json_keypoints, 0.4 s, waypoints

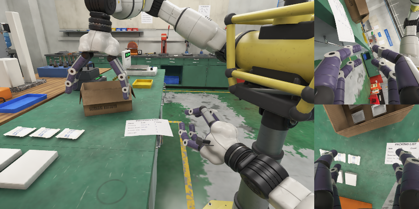R 734 -260 171, 13 -3 -99, -97 21 -13, 202, tips 29 -117 235, 29 116 235, -29 116 235, -29 -116 235. L 365 -103 46, 12 -99 3, -36 -2 93, 36, tips 29 31 235, 29 -31 235, -29 -31 234, -29 31 235. Camera 698 477 376, -27 -89 -36, -96 29 1
{"right": {"points": [718.7, -256.5, 289.7, 841.3, -283.5, 185.2, 626.4, -237.4, 156.3], "thumb": [29.5, -116.6, 234.6], "index": [29.5, 116.4, 234.7], "middle": [-29.5, 116.4, 234.7], "ring": [-29.5, -116.4, 234.7]}, "left": {"points": [350.2, 16.4, 43.2, 354.6, -103.2, 72.1, 374.8, -102.1, 20.3], "thumb": [29.4, 30.7, 234.7], "index": [29.5, -30.6, 234.7], "middle": [-29.5, -31.0, 234.5], "ring": [-29.5, 30.6, 234.8]}}

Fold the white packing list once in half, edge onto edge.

{"right": {"points": [719.3, -256.4, 207.9, 843.3, -279.5, 104.1, 627.4, -238.8, 73.9], "index": [29.5, 116.3, 234.7], "middle": [-29.5, 116.3, 234.7], "ring": [-29.5, -116.3, 234.7]}, "left": {"points": [324.8, 11.3, 11.1, 381.6, -93.6, 42.2, 385.4, -93.2, -13.4], "thumb": [29.4, 31.7, 234.7], "index": [29.5, -31.6, 234.7], "middle": [-29.5, -31.2, 234.4], "ring": [-29.5, 31.1, 234.8]}}
